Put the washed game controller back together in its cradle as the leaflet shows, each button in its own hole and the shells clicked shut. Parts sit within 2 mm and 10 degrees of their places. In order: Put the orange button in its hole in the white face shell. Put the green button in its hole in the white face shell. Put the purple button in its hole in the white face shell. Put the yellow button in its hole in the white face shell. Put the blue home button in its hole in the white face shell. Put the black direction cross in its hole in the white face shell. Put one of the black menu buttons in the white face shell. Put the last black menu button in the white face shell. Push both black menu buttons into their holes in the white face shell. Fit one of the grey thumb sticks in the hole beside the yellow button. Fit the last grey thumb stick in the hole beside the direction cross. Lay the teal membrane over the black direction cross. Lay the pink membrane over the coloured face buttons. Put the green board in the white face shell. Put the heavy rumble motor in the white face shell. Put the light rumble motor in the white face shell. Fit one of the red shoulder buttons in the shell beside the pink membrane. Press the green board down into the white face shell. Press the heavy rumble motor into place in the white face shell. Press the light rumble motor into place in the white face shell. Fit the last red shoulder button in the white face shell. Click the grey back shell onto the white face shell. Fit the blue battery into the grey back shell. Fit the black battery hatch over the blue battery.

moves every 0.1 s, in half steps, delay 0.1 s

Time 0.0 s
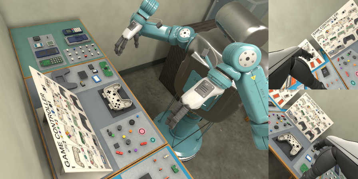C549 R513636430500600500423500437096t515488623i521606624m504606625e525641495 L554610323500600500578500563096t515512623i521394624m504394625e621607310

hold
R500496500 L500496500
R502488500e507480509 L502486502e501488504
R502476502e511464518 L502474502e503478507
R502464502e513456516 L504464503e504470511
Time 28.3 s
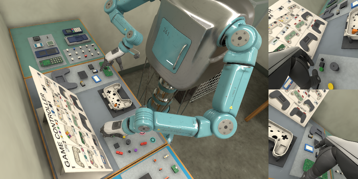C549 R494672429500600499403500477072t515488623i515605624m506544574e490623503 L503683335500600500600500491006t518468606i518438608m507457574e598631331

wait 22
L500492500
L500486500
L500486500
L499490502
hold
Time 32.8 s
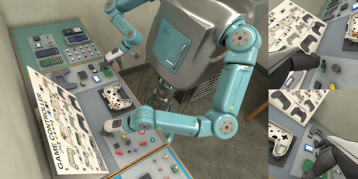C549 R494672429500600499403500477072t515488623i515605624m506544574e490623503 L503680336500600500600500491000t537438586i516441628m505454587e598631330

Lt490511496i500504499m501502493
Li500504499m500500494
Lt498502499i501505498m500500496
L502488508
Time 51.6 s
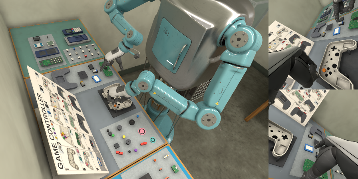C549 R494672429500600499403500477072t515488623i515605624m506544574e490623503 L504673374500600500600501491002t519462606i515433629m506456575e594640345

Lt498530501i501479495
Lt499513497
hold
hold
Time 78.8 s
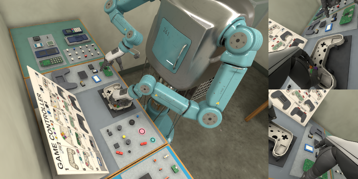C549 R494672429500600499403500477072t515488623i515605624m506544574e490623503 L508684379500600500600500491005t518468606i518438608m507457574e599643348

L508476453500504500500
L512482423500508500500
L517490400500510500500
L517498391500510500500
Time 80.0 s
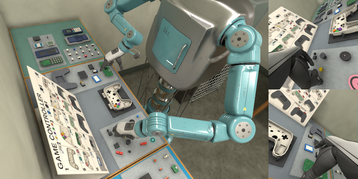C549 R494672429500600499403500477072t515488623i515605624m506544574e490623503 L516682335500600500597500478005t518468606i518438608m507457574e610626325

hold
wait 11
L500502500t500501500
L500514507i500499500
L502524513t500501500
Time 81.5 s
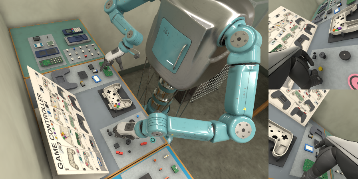C549 R494672429500600499403500477072t515488623i515605624m506544574e490623503 L516683335500600500597500478006t518468606i518438608m507457574e610627325

L503524511
L501520505
L501516503
L500512500
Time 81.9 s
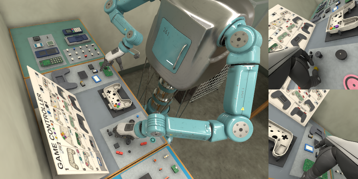C549 R494672429500600499403500477072t515488623i515605624m506544574e490623503 L516687337500600500597500478007t518469606i518437608m507457574e610628327

hold
hold
hold
Lt500497500i500503500
Lt500495500i500505500
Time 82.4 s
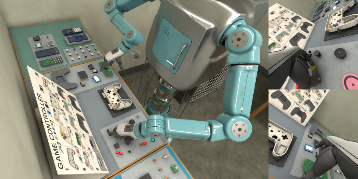C549 R494672429500600499403500477072t515488623i515605624m506544574e490623503 L516689337500600500597500478007t518469606i518437608m507457574e610629327

Li500505500
Li500505500
Lt500502499i500501499
Lm500500498
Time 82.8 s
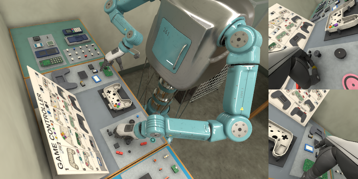C549 R494672429500600499403500477072t515488623i515605624m506544574e490623503 L516689337500600500597500478001t518465607i518441609m507457574e610629327

Lt500501499m500500497
Lt500498500i500502500
Lt500498500i500502500m500500498
hold
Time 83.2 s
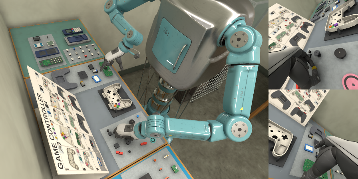C549 R494672429500600499403500477072t515488623i515605624m506544574e490623503 L516689337500600500597500478002t518467606i518442608m507457571e610629327

L500498500
L500492500
L500482500
L500470500
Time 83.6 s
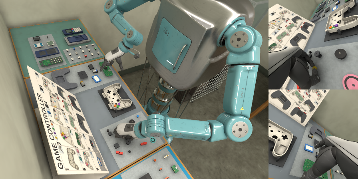C549 R494672429500600499403500477072t515488623i515605624m506544574e490623503 L516688337500600500597500478002t518466606i518442608m507457571e610629327

L499464502
L499470502
L500480500
L500488500
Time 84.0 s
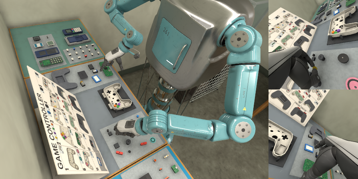C549 R494672429500600499403500477072t515488623i515605624m506544574e490623503 L516681337500600500597500478002t518466606i518442608m507457571e610627326

L500496500
hold
hold
L499498502
L497490512
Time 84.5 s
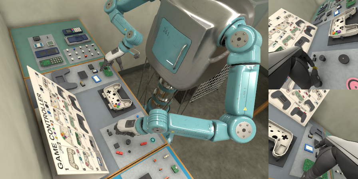C549 R494672429500600499403500477072t515488623i515605624m506544574e490623503 L516680337500600500597500478002t518466606i518442608m507457571e610626325

L492482528500502500500
L483484558500508500500
L477492587502512501500
L474496604500516500500
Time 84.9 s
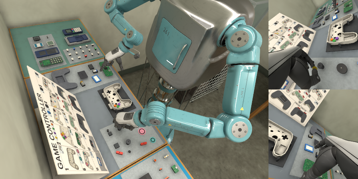C549 R494672429500600499403500477072t515488623i515605624m506544574e490623503 L513677346500600500597500474002t518466606i518443608m507457571e608628326

L473498605500518500500
L473500603500516500500
L475504599500514500500
L478512585500512500500
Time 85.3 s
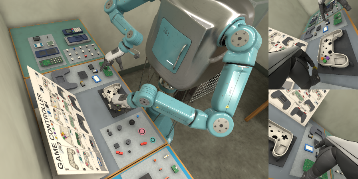C549 R494672429500600499403500477072t515488623i515605624m506544574e490623503 L508677369500600500593500463002t518466606i518443608m507457571e598634334

L482520564502508501500
L489522533502504501500
L495520511
L501512503
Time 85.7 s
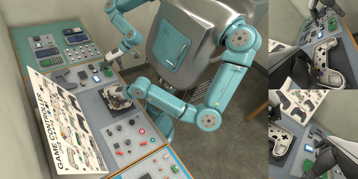C549 R494672429500600499403500477072t515488623i515605624m506544574e490623503 L504681380500600500591500458002t518466606i518443608m507457571e592637341

hold
hold
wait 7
L498504499
L497508498
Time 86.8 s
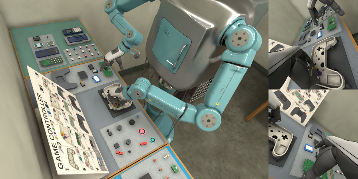C549 R494672429500600499403500477072t515488623i515605624m506544574e490623503 L505682380500600500591500458002t518466606i518443608m507457571e592638341

L498508499
L500506500
L500504500
L500502500
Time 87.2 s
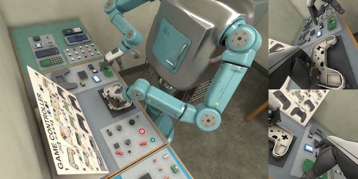C549 R494672429500600499403500477072t515488623i515605624m506544574e490623503 L504684380500600500591500458002t518466606i518443608m507457571e592638341

hold
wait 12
Lt500501500i500499500
hold
Lt500502500i500498500
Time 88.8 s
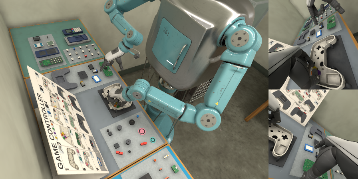C549 R494672429500600499403500477072t515488623i515605624m506544574e490623503 L504684380500600500591500458002t518466606i518442608m507457571e592638341

Li499496500m500500501
Lt500501500m500500502
hold
Lm500500502
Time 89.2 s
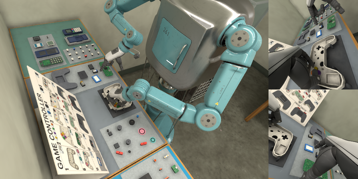C549 R494672429500600499403500477072t515488623i515605624m506544574e490623503 L504684380500600500591500458005t518468606i518438608m507457572e592638341

L505494496m500500502
L515482491
L538480476e531486468
L563486461
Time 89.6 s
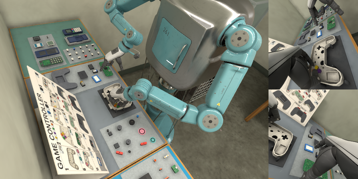C549 R494672429500600499403500477072t515488623i515605624m506544574e490623503 L507681378500600500591500458006t518468606i518438608m507457574e593638340

L580494453
L584498451
L576504455
L563506461
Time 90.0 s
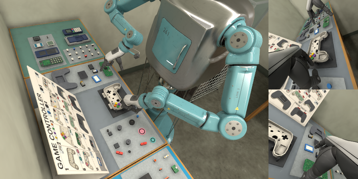C549 R494672429500600499403500477072t515488623i515605624m506544574e490623503 L523680368499600500591501458006t518468606i518438608m507457574e609632331

L543510475
L522514487
L508514495
hold
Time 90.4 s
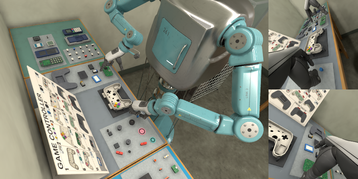C549 R494672429500600499403500477072t515488623i515605624m506544574e490623503 L531683364499600500591501458006t518468606i518438608m507457574e619627327

hold
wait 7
L502502501
L503510507
L505520510
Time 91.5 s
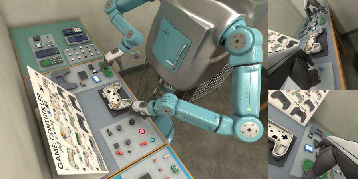C549 R494672429500600499403500477072t515488623i515605624m506544574e490623503 L531683364500600500591500458006t518468606i518438608m507457574e620627327

L504522509
L501518505
L501514503
L500510500
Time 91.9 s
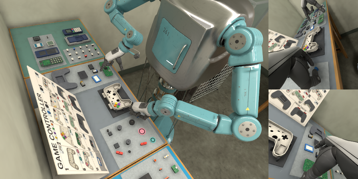C549 R494672429500600499403500477072t515488623i515605624m506544574e490623503 L532687365500600500591500458006t518468606i518438608m507457574e620629329

L500506500
hold
hold
hold
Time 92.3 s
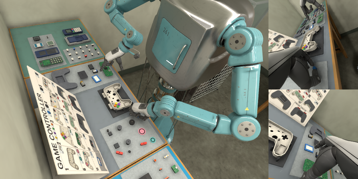C549 R494672429500600499403500477072t515488623i515605624m506544574e490623503 L532689365500600500591500458006t518468606i518438608m507457574e620629329

Lt500496500i501504500
Lt500495500i501505500
Li501505500
Li500505500
Lt500502500i500501499
